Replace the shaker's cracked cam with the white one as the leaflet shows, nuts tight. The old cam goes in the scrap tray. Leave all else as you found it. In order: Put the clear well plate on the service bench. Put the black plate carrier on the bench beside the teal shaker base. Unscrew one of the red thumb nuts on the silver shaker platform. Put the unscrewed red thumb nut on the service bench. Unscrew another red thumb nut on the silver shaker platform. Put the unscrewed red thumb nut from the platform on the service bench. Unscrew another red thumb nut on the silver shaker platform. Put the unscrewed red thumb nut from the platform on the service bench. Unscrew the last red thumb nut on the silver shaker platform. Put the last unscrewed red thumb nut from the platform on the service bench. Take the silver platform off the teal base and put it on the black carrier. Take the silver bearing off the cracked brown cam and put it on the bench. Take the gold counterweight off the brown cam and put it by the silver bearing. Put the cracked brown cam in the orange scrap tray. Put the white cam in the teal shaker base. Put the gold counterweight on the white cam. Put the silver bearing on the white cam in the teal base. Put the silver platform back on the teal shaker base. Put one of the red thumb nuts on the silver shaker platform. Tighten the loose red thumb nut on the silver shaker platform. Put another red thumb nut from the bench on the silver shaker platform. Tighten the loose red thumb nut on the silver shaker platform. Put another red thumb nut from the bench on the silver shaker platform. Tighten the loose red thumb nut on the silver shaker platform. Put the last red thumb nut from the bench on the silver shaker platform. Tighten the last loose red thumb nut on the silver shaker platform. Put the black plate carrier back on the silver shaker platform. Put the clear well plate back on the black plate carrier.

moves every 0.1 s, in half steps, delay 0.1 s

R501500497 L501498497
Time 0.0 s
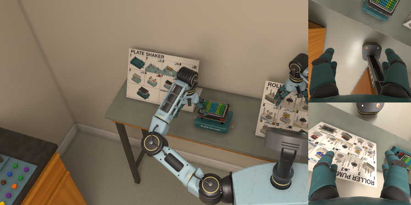C548 R615825532500600500400500503112t519434631i519566631m481566631r481434631e658804476 L500819518499600500600501500111t519566631i519434631m481434631r481566631e463798460

L499498490
L493500481
L483500464
R501498496 L471500442e463502456
L460498421e452502436
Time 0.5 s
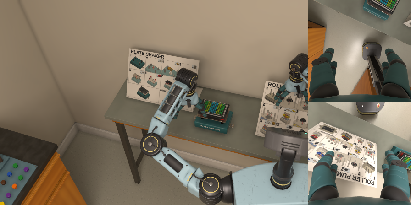C548 R615825532500600500400500503112t519434631i519566631m481566631r481434631e658804476 L499819516499600500600501500111t519566631i519434631m481434631r481566631e461798458

L453498406e447500421
L451498403e449506414
L455498406e458502417
L462500422e469502428
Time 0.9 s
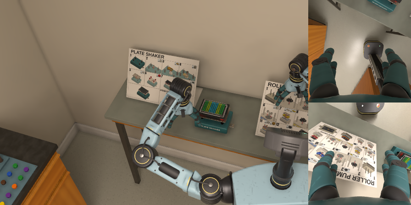C548 R614825532500600500400500503112t519434631i519566631m481566631r481434631e658804476 L490819500498600501600502500111t519566631i519434631m481434631r481566631e451799442

L472498444
L484498465
hold
hold
